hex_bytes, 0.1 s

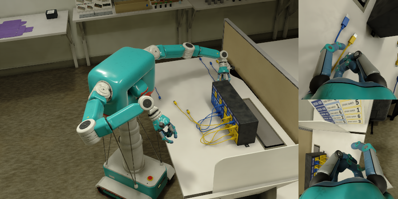R 48 991 1068, 55 77 -33, -66 64 39, 0, tips 0 18 96, 19 0 123, 0 -16 68, -18 0 123. L 479 1262 1929, 0 76 -65, 1 -65 -76, 0, tips 0 -18 96, 19 0 123, 0 16 67, -18 0 123. Base. Camera 2014, -4 58 81, 100 7 0

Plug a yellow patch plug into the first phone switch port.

800800800800800800FFF8008008008008008008008008008008008007FE800806800800800FFF800800800800800800800800800800800800800800800
